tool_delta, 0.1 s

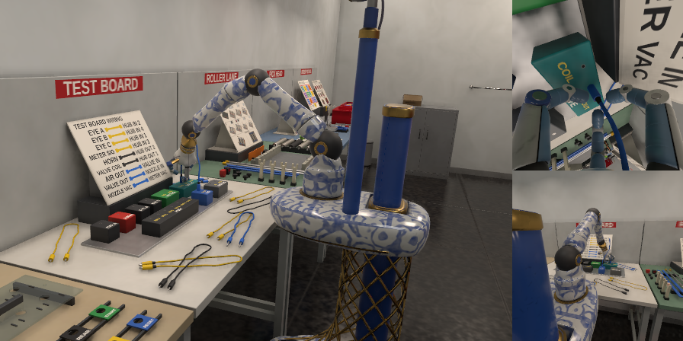R -291 507 1836, -22 86 45, -38 -50 78, 28, tips 0 -22 133, 19 11 132, -19 11 132. Base. Camera 597, 1 25 97, 100 -5 0

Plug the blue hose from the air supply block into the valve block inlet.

R500505478500500500504t500498500i502501500m498501500 B500500500
